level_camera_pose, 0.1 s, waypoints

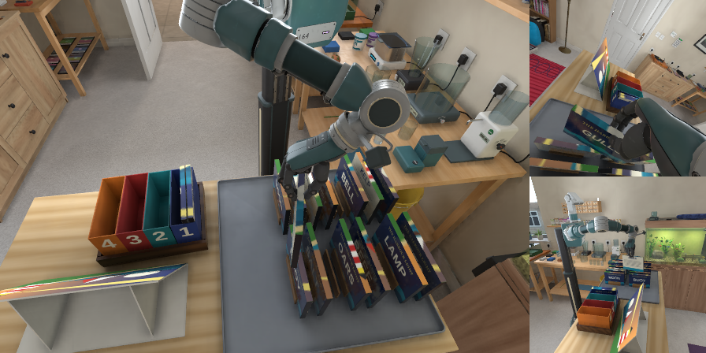R 80 442 339, -2 99 -12, -99 0 12, 9, tips 16 36 123, 24 59 125, 7 59 125, -10 41 57, -22 41 52. Base. Camera 757, 1 76 65, 100 -1 0
R520611335498599488401500512009t500500500i500500500m500500500r500500500l500500500 B500500500

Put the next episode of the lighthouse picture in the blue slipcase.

R505611342492599492421499561000t501520492i498489496m499490496r499502499l500500499 B500500501
